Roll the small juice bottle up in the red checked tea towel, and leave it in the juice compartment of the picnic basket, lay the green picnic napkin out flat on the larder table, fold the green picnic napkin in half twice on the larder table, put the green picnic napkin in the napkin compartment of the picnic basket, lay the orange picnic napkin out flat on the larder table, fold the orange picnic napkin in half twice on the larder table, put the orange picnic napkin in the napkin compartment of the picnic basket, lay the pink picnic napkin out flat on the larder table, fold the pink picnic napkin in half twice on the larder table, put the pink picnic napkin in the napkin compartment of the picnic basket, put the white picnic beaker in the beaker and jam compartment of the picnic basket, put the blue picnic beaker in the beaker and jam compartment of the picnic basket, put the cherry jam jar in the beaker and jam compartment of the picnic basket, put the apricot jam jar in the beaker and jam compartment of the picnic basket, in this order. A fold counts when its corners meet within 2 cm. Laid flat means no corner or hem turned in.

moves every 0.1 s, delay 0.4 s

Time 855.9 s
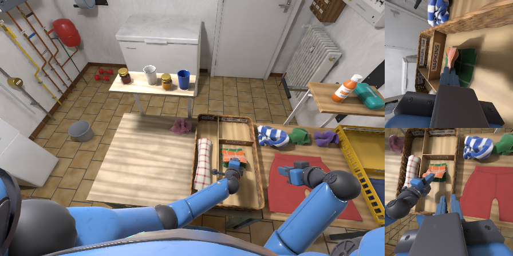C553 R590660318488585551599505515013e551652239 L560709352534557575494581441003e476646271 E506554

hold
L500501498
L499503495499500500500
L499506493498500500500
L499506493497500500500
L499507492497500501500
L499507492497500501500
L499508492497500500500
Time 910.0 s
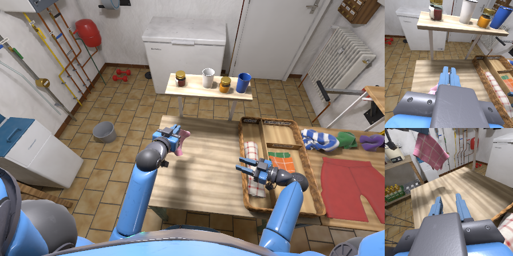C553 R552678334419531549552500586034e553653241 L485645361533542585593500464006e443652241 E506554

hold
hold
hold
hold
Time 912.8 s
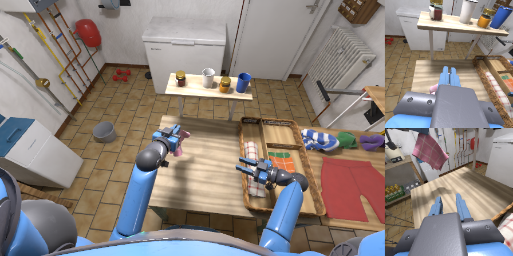C553 R552678334419531549552500586034e553653241 L485645361532542585593500464006e443652241 E506554

hold
hold
hold
hold
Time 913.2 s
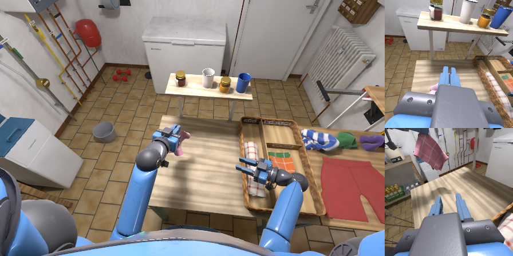C553 R552678334419531549552500586034e553653241 L485645361532542585593500464006e443652241 E506554

hold
hold
hold
hold
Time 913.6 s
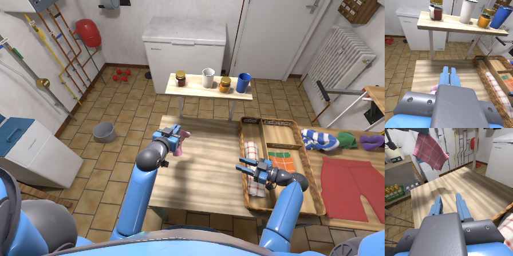C553 R552678334419531549552500586034e553653241 L485645361532542585593500464006e443652241 E506554

hold
hold
hold
hold
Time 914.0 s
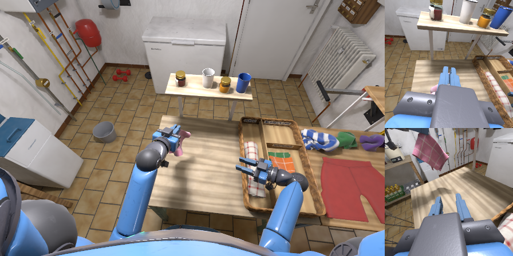C553 R552678334419531549552500586034e553653241 L485645361533542585593500464006e443652241 E506554

hold
hold
hold
hold
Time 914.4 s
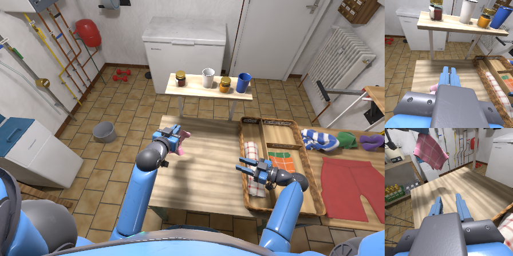C553 R552678334419531549552500586034e553653241 L485645361532542585593500464006e443652241 E506554

hold
hold
hold
hold
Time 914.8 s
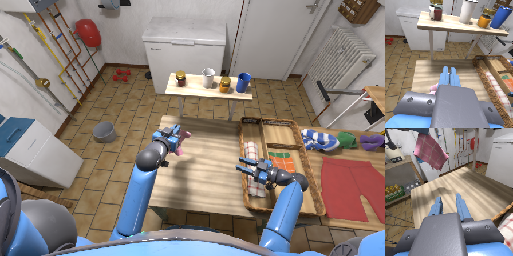C553 R552678334419531549552500586034e553653241 L485645361532542585593500464006e443652241 E506554

hold
hold
hold
hold
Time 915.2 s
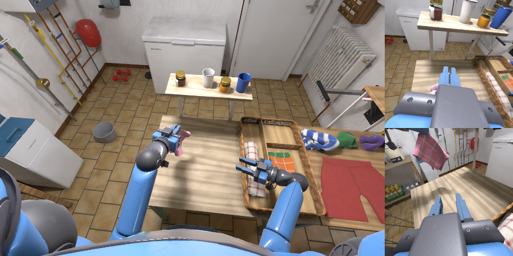C553 R552678334419531549552500586034e553653241 L485645361532542585593500464006e443652241 E506554

hold
hold
hold
hold
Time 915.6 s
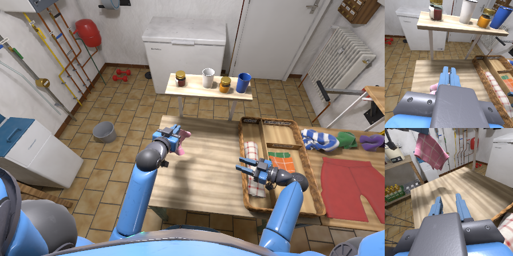C553 R552678334419531549552500586034e553653241 L485645361533542585593500464006e443652241 E506554

hold
hold
hold
hold
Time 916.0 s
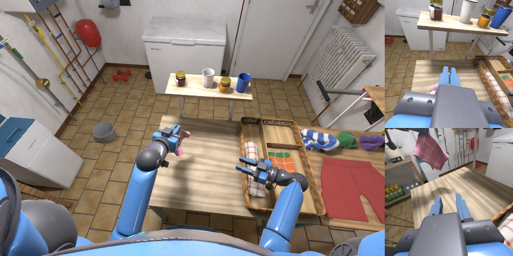C553 R552678334419531549552500586034e553653241 L485645361532542585593500464006e443652241 E506554

hold
hold
hold
hold
